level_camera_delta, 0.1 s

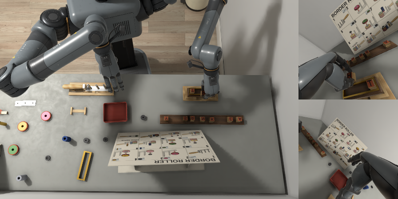R -143 833 326, 0 100 0, 25 0 -97, 96, tips 17 -13 122, 29 106 123, 6 107 125, -18 107 121. L 258 1004 301, 0 100 -1, -24 1 97, 6, tips 16 -30 123, 25 -60 125, 6 -44 64, -14 -42 57. Base. Camera 1107, -1 97 26, 100 1 0

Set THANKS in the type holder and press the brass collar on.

R500500500500500500500 L486507516501500500494t502488497i499512496m500500500r500500500 B500500500
